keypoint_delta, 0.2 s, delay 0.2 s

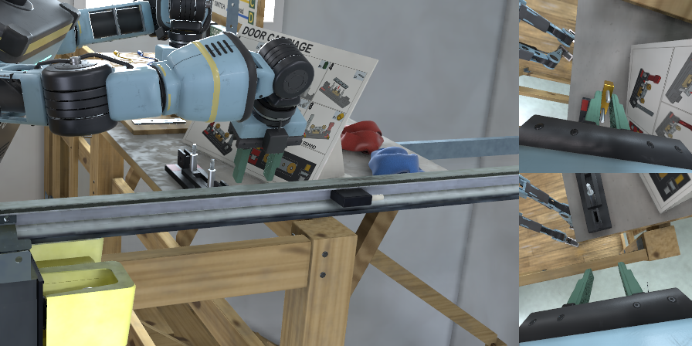R 27 447 1358, -15 93 34, 91 0 41, 45. L -127 438 1747, 0 100 1, 91 0 41, 15. Base. Camera 555, 2 31 95, 100 -8 0

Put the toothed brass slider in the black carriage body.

R500500500 L527501416486500493514500505 B500500500
